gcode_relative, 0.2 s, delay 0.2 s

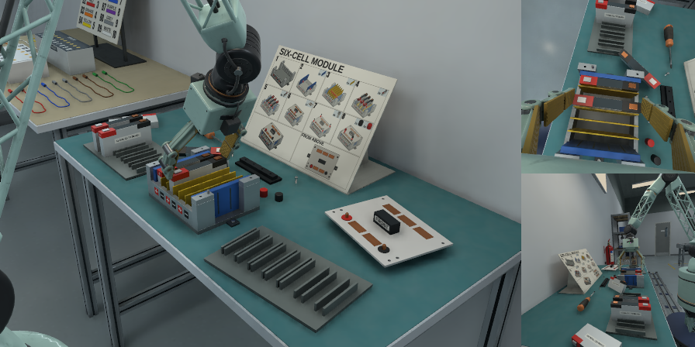R 319 -565 102, 50 1 -86, 3 -100 0, 147. Camera -680 3 668, 71 -53 -46, -60 -80 0

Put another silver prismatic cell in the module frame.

G91 G1 X-0.4 Y0.6 Z-4.2 A0.0 B0.0 C0.0 S129.6
